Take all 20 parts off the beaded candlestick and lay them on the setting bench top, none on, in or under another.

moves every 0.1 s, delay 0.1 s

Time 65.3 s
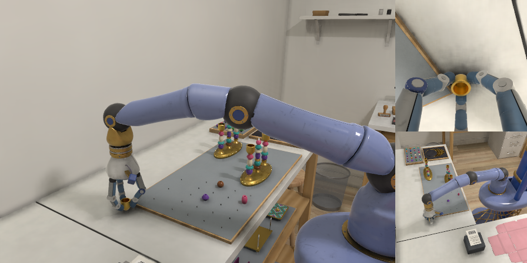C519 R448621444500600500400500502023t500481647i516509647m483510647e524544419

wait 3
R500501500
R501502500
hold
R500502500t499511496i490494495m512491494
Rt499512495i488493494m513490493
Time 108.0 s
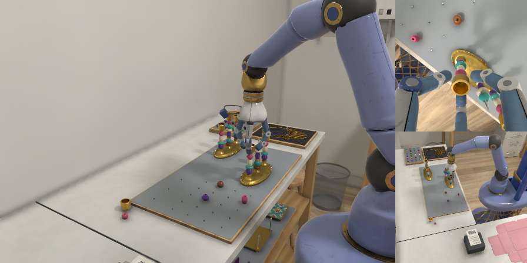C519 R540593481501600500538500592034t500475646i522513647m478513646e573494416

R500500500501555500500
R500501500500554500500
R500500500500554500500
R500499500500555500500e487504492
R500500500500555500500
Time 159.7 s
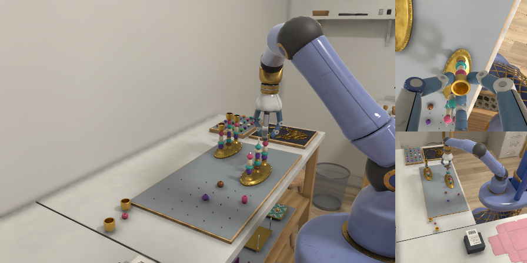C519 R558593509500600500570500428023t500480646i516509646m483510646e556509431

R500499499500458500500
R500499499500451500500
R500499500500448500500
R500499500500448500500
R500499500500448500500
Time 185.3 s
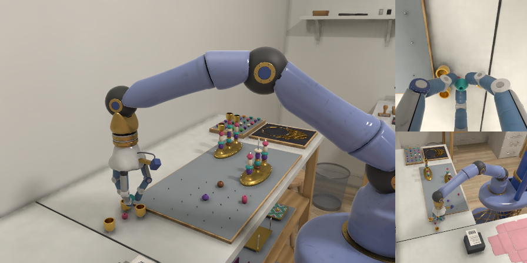C519 R456608426501600500412501453016t500485647i514508647m486508646e534523413

R494522496
R497518499t500507497i491495496m507495497
R499516500t500506497i493496497m506496497
R500514500
R501514500
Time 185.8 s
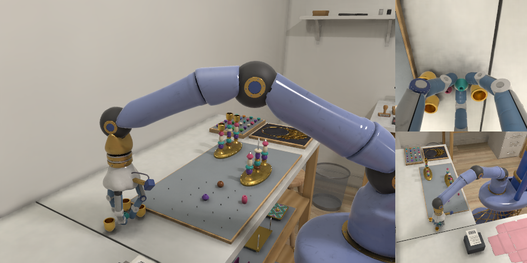C519 R453619424500600500412500453017t500484647i514508647m485508646e529530413

R500513500
R500511500
R500506500
hold
R500503501t500507497i492495496m508495496
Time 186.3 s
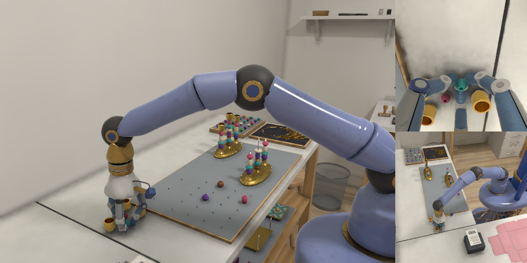C519 R453623424500600500412500452017t500485646i514508646m485508646e528532413

Rt500508497i491494496m509494496
Rm509494495
hold
R500501500
Rt500504499i495497498m505497498
Rt500500499i499500500m500500501
Rt500499500i501501500m499500500
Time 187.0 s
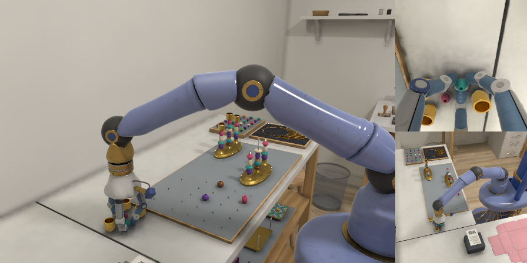C519 R453623424500600500412500453016t500485647i514508647m485508646e528532413

Rt500498500m499501500
Ri501501500
hold
Rt500496500i504502500m496502500
Rt500495500i505503500m495503500
Rt500495500i505503500
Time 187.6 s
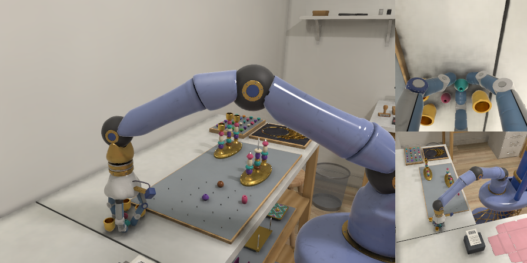C519 R453623424500600500412500453022t500482646i516509646m483509646e528532413

Rt500496500m496502500
Ri503502500
Rt500498501i502501501m499501501
Rt500501500i498499500m503499500
Rt500505499i493496498m507496498
Rt500507497i491495496m509495496
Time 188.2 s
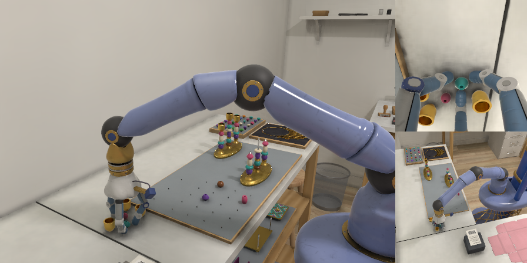C519 R453623424500600500412500453028t500478646i519511646m481511646e528532413

R500498500t500506498i493496497m507496497
R500494500t500496502i504503502m496503502
R500488500t500494502i506503503m495503503
R500483500t500494502i506503503m495504503
R501479501t500498501i502501501m498501501
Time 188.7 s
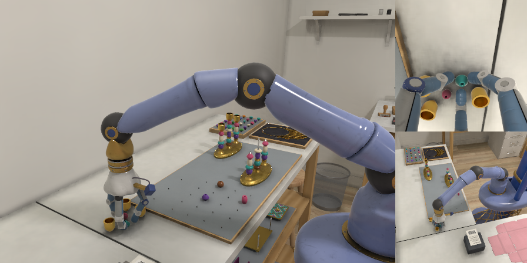C519 R453620424500600500412500453027t500478646i518511646m482511646e529531413

R502477501t500501500
R505475504
R511473508
R520471513
R528471517
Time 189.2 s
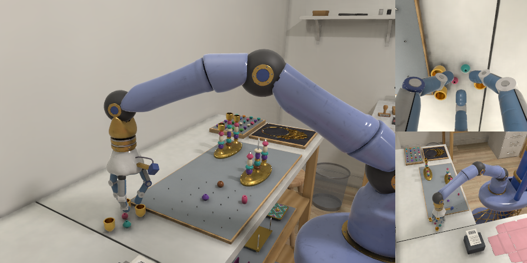C519 R456607427500600500412500453029t500478647i520511647m480511647e533525413

R534474521t500499500
R539477524
R542480526t500498500i501501500m499501500
R543482527t500499500
R543485528t500499500
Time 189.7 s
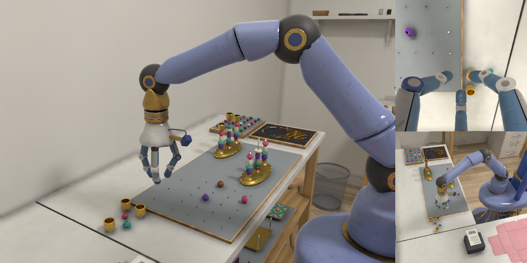C519 R476594439499600500412499452031t500477647i520512647m480512647e549508417

R543487528i501500500m499500500
R544488528t500499500i501500500m499500500
R545490528
R545492529
R544493529
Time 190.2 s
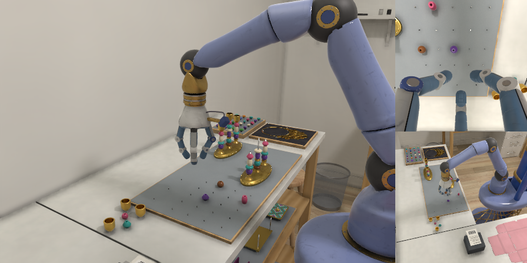C519 R499588454499600500412499452033t500475647i521512647m479512647e566498418

R545494529
R546496529
R544498528
R543501528
R539503525
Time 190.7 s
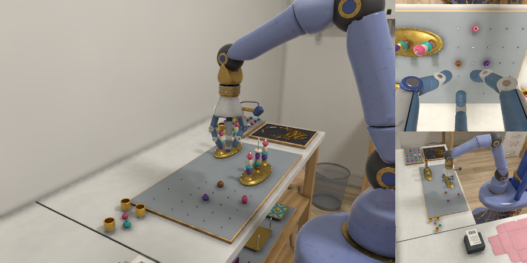C519 R523586470499600500412499452033t500475647i521512647m479512647e578493419

R534505522
R528507518
R523509515
R515511510
R508515504
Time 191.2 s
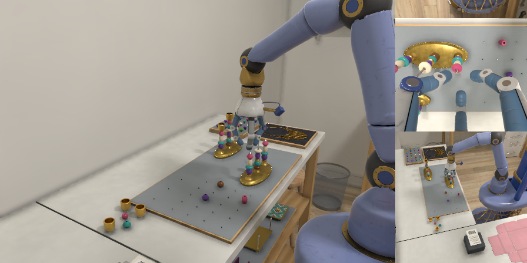C519 R539590481500600500412500453033t500475647i521512647m479512647e583493421

R503518501
R501519500
R500517500
R499512500
R499507500
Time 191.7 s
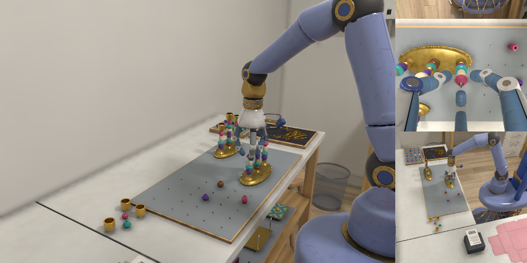C519 R540599481500600500412500452033t500475647i521512647m479512647e581494424

hold
hold
Rt500503500i497498500m503498500
Rt500505500i495497500m505497500
Rt500505500i495497500m505497500
Rt500505500i495497500m505497500
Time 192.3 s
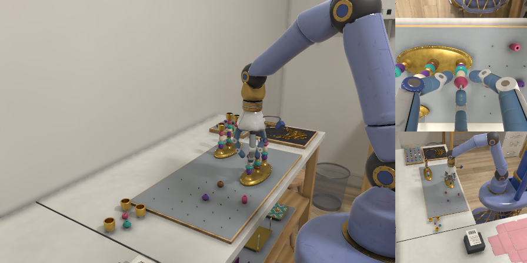C519 R540600481500600500412500453028t500478647i519511647m481511647e580495425

Rt500505500i495497500m505497500
Rt500505500i495497500m505497500
Rt500502499i497499498m502499498
Rt500505497i493496496m506497496
Rt500506497i491495495m508496495
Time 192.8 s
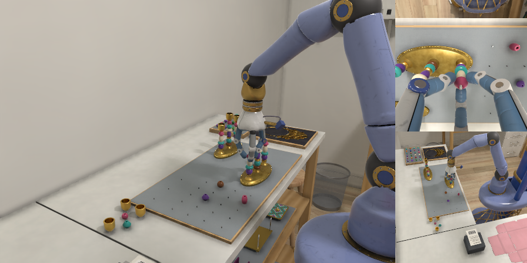C519 R540600481500600500412500453019t500482648i515509648m485508648e580495425

Ri492495496
Rm507496497
R500499500
R500496500
R500492500
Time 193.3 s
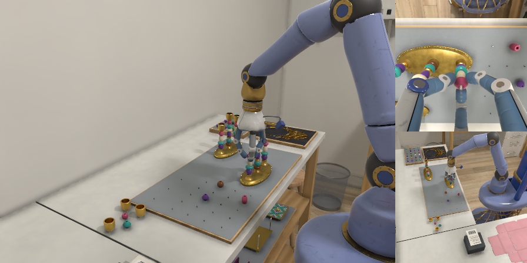C519 R540600481500600500412500453018t500483647i515508647m486508646e580495425

R500487500
R500483500
R499481500
R498482498
R492487494
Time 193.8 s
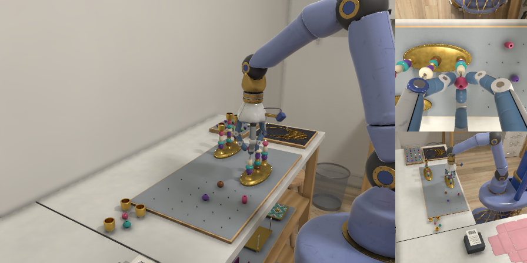C519 R540593481500600501412500453018t500483647i515508647m486508646e582493422

R486491489
R479493484500498500500
R475495480500497500500
R470496477500496500500
R466497474499494500500
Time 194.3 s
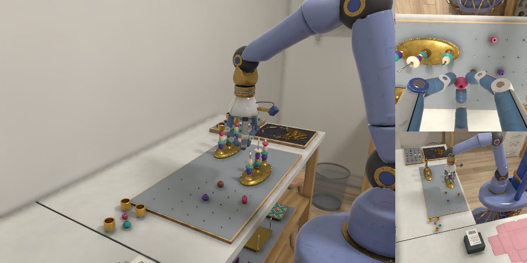C519 R531588474500600501413500450018t500483647i515508647m486508646e582492419

R463498471499493500500i491496496m506495497
R460500469500492501500
R459501468500491501500
R459503468500491500500
R459504468500491500500
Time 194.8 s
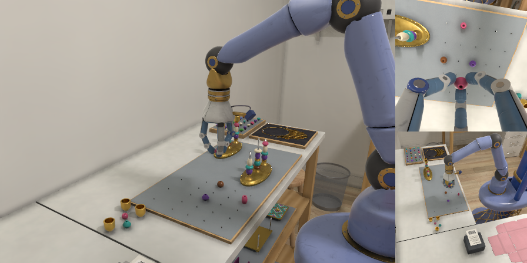C519 R511587458500600501421500439018t500483647i514508647m486508647e575494417

R459505468500490501500
R459506468499490501500
R459507468499490501500
R460509469500490501500
R461511469500490501500
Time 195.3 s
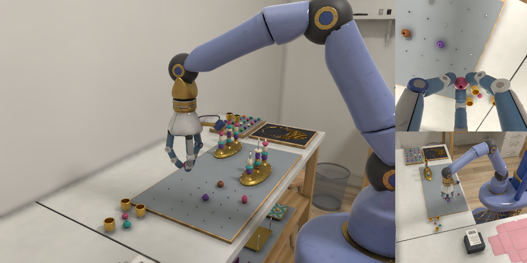C519 R489590441500600500433500426018t500483647i514508647m486507647e562500417

R460513470500490501500
R460515471500491501500e468521492
R462517471500492501500
R465520471500493501500
R469523476500494501500
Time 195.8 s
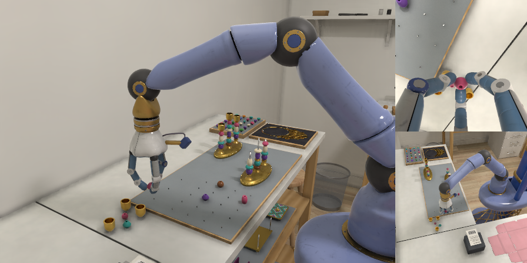C519 R468597424500600500447501415017t500483647i514508647m486507647e545511414

R474525480500495501500
R482526486500496501500
R488525491
R493521496t500506497i493495496m507496497
R497518498
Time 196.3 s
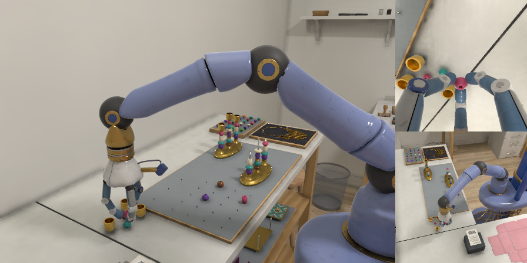C519 R456611414500600500454500411017t500483647i514508647m486507647e533523411

R500516499
R500514500
R500513501
R500513501
R500511500
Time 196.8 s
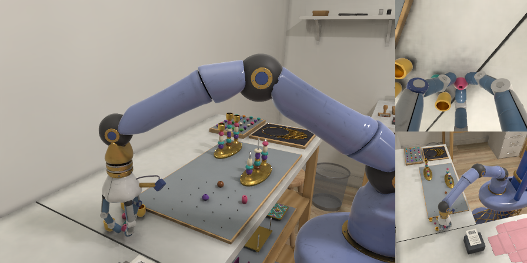C519 R455620413500600500454500411017t500483646i514508647m486508647e531527411

R500508500
R501504500
hold
hold
hold
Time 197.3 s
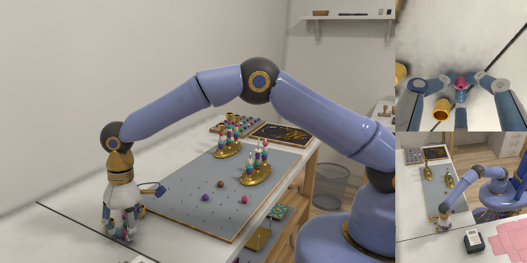C519 R455623413500600500454500411017t500483646i514508647m486508647e530528411

Rt500503499i496498499m503498499
Rt500499500i499500500m501500500
Ri501500500m499500500
Rt500499500i501501500m499501500
Rt500498500i502501500m498501500
Rt500497500i503502500m497502500
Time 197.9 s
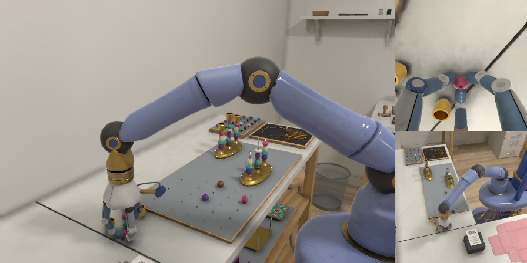C519 R455623413500600500454500411020t500481647i516508647m485508647e530528411

Ri503502500
Rt500499500
hold
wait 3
R500496500
R500492500
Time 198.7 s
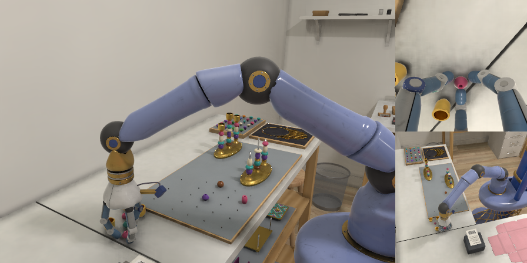C519 R455623413500600500454500411027t500478647i519510647m482510647e530528411

R500486500m499501500
R501481500
R501477501
R503476503
R508474507
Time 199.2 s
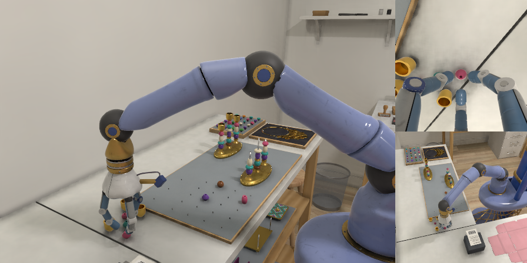C519 R455615414499600500454500411028t500478647i519510647m481511647e532525411

R515473513500501500500
R522473520500503500500
R528474525500504499500t500499500i501501500
R532475529500504499500
R535477532500505499500m499501500
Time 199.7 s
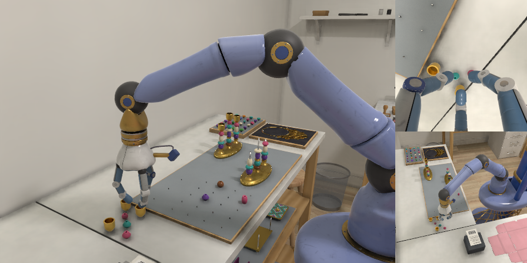C519 R464601422499600500451500413028t500478647i519511647m481511647e542514414

R537480534500506499500
R537482534500507499500t500499500i501501500
R537484534500507499500
R538485535500507499500t500499500
R538486535500508499500
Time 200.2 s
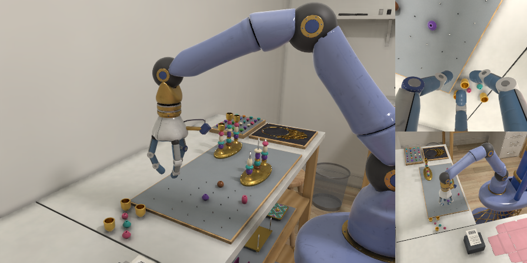C519 R484591440499600501441500419031t500477647i520512647m480512647e558502418

R538487534500508499500t500499500i501500500m499501500
R538489535500508500500
R538490536500508500500t500499500
R538491535500508499500
R539493535500508499500
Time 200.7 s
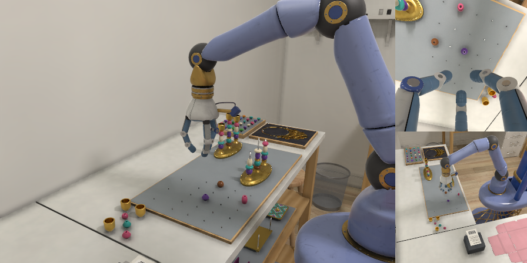C519 R504584459499600500430499428033t500476647i521512647m479512647e571496420

R539494536500508499500
R539495536500508499500
R539495536500507499500
R540496535500507500500
R540499535501507500500
